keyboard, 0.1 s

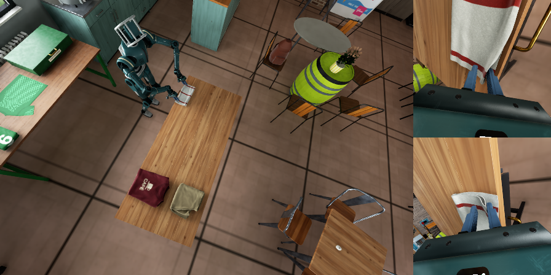R -88 1915 1204, 54 82 -20, -77 58 28, 22. L 5 1914 1452, 54 82 -20, -77 58 28, 22. Base. Camera 2724, 14 93 35, 99 -15 0

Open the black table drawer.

R> a2 s5 L> d2 r1 w6
